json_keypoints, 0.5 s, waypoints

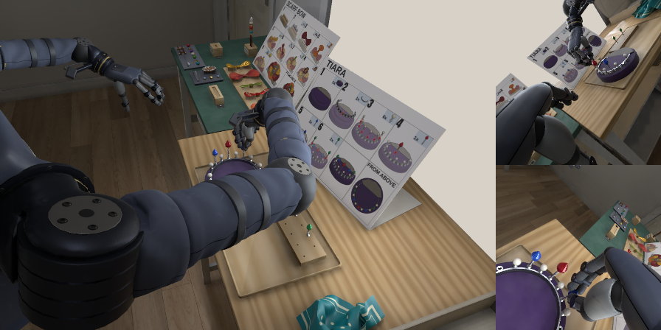R 637 46 98, -1 6 -100, 32 95 5, 2, tips 15 38 124, 24 53 125, 6 56 125, -10 41 59, -21 40 54. L 546 365 146, 15 -31 -94, -41 84 -35, 96, tips 15 12 123, 21 -106 124, 4 -106 125, -13 -107 122, -28 -104 102. Base. Camera 7 -477 738, 59 47 -66, 63 -78 1
{"right": {"points": [638.1, 38.7, 217.7, 633.3, 35.3, 97.3, 640.5, 56.4, 98.5], "thumb": [15.3, 37.6, 123.6], "index": [23.5, 53.3, 124.9], "middle": [6.3, 56.5, 125.3], "ring": [-10.0, 41.4, 59.5], "little": [-21.2, 40.2, 54.4]}, "left": {"points": [528.3, 402.9, 258.1, 522.5, 414.3, 125.5, 569.8, 316.3, 165.6], "thumb": [15.0, 12.0, 123.1], "index": [21.1, -105.7, 124.2], "middle": [4.0, -106.2, 125.3], "ring": [-12.6, -106.9, 121.5], "little": [-28.2, -104.4, 102.2]}, "base": [0.0, 0.0, 0.000]}

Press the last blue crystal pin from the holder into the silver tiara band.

{"right": {"points": [638.4, 36.7, 233.3, 631.4, 27.6, 112.7, 642.2, 59.7, 114.4], "thumb": [15.3, 32.2, 123.6], "index": [23.6, 61.2, 124.9], "middle": [6.3, 62.4, 125.4], "ring": [-10.0, 40.4, 62.4], "little": [-21.1, 39.2, 56.5]}, "left": {"points": [529.4, 403.0, 257.7, 523.5, 414.5, 125.1, 570.8, 316.5, 165.2], "thumb": [15.0, 11.9, 123.1]}}
